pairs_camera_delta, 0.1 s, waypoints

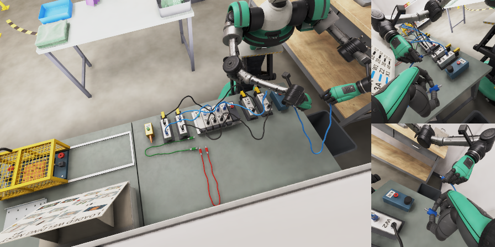R 539 -93 894, 5 29 95, 98 -19 0, 3, tips 18 34 106, 18 58 108, 6 45 62, -10 43 55, -22 42 50. L 705 -125 891, 8 29 95, 99 -11 -5, 3, tips 18 -34 106, 19 -58 108, 7 -45 63, -10 -43 56, -22 -42 51. Base. Camera 992, -9 -45 -89

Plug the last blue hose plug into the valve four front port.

R: position x=-1 y=-1 z=-1 rotation rx=+0.1 ry=+0.1 rz=-0.2 grip=-3 thumb thumb_x=+1 thumb_y=+8 thumb_z=-4 index index_x=+2 index_y=-8 index_z=-5 middle middle_x=+0 middle_y=-1 middle_z=+1 ring ring_x=+0 ring_y=+0 ring_z=+0 little little_x=+0 little_y=+0 little_z=+0 | L: position x=+1 y=-1 z=-1 rotation rx=+0.0 ry=-0.2 rz=+0.0 grip=-2 thumb thumb_x=+1 thumb_y=-7 thumb_z=-4 index index_x=+0 index_y=+9 index_z=-5 middle middle_x=+0 middle_y=+1 middle_z=+1 ring ring_x=+0 ring_y=+1 ring_z=+0 little little_x=+0 little_y=+0 little_z=+0 | base forward=+0 left=+1 turn_left=+0.0
